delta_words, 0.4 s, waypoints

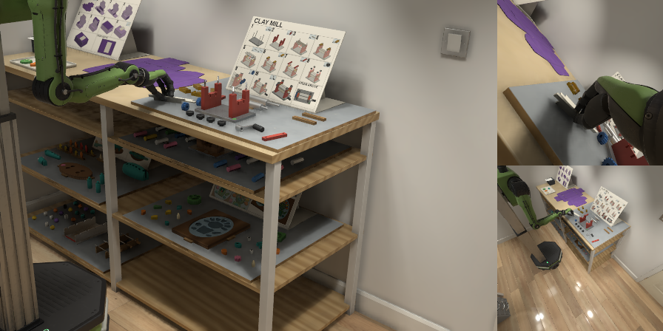R -275 615 2119, 46 83 31, 29 -47 83, 2, tips 15 38 124, 21 55 126, 5 55 126, -12 49 121. Base. Camera 652, 1 38 92, 100 -3 0

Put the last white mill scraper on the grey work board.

R down 1 away 1 tipaway 0 open 21t500487500i500514499m500513499r500517500 B500500500
